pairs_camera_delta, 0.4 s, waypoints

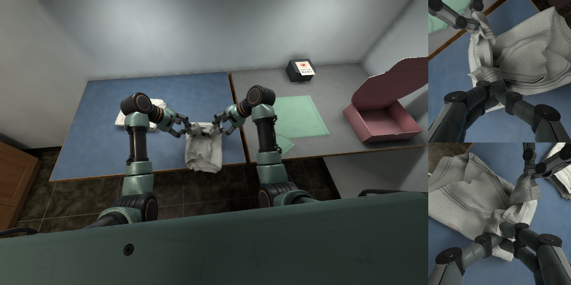R 18 -63 718, -57 35 74, -50 -87 2, 0, tips 0 -5 142, 12 8 145, -12 6 144. L -116 -57 715, 54 25 80, -33 94 -6, 0, tips 0 3 142, 12 -1 143, -12 -8 146. Base. Camera 1476, 0 -49 -87

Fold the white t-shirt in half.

R: position x=+0 y=+0 z=+0 thumb thumb_x=+0 thumb_y=+16 thumb_z=-9 index index_x=+0 index_y=-15 index_z=-7 middle middle_x=+0 middle_y=-14 middle_z=-7 | L: position x=+0 y=+0 z=+0 thumb thumb_x=+0 thumb_y=-17 thumb_z=-10 index index_x=+0 index_y=+11 index_z=-6 middle middle_x=+0 middle_y=+18 middle_z=-8 | base forward=-55 left=+4 turn_left=+0.0
